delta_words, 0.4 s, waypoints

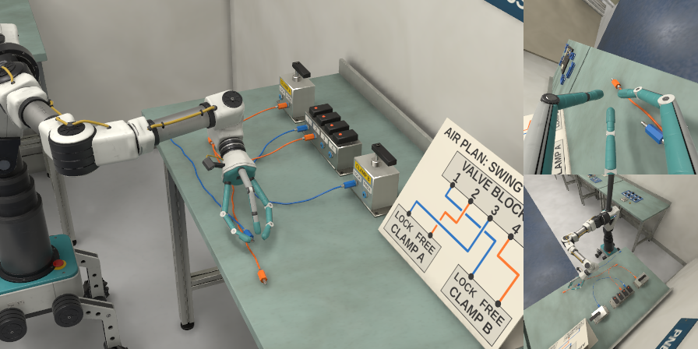R -25 1009 1278, 25 45 -86, -12 89 43, 28, tips 0 -21 199, 18 10 200, -18 10 200. Base. Camera 1947, -1 56 83, 100 1 0

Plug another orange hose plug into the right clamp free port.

R right 7 down 46 near 60 cw 2i500500500m500500500 B500500500
